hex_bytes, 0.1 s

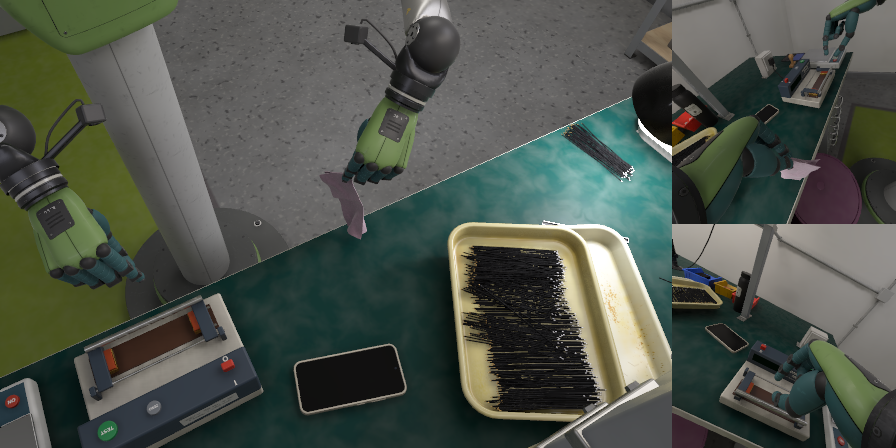R -259 608 302, 34 94 -11, 46 -26 -85, 9, tips 13 26 124, 21 55 126, 6 45 63, -10 43 56, -22 42 51. L 35 627 488, -34 94 7, 24 1 97, 0, tips 14 -40 126, 18 -53 126, 6 -45 63, -10 -43 56, -22 -42 51. Camera 783, 2 85 53, 100 -2 0

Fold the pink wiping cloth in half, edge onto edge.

800800800800800800E748008008008008008008008008008008008008008008007FD8088027FB7FF7EEFF5800800800800800800800800800800800800800800800
